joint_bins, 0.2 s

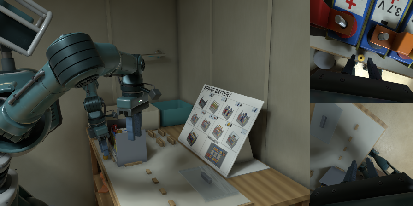R joints 138 50 -125 120 -61 81 104, 366 -209 1000, -2 1 -100, -71 -70 1, 28. L joints 92 40 -107 135 72 -80 -77, 320 123 826, 14 2 -99, 10 -100 -1, 36. Torso joints 323. Base. Camera 158 -999 1289, 32 92 -23, 94 -34 -5

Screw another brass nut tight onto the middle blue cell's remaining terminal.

128 128 128 128 128 128 128 65 124 128 125 127 122 131 128 82 128 128 128 128
